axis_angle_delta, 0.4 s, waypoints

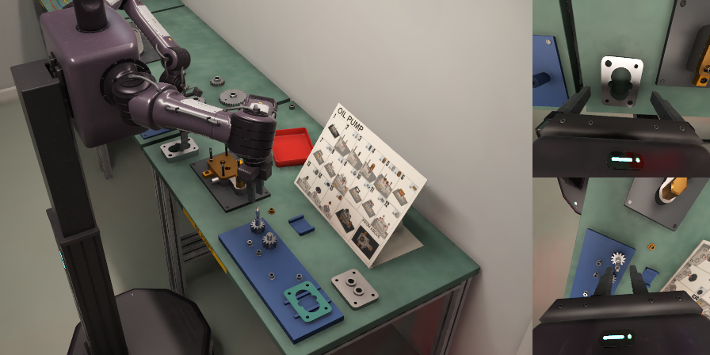R 358 -252 128, 0 0 -100, 87 49 0, 30. L 312 217 53, 0 0 -100, -2 -100 0, 110. Base. Camera -247 -1406 1256, 38 68 -63, 87 -49 0

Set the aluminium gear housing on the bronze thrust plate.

right position: -0.2 -1.7 -1.1; rotation: -0.25 0.18 0.95 1.6
left position: 0.0 0.0 -0.7; rotation: 0.08 0.08 -0.99 0.5
base: 0.0 0.0 0.0
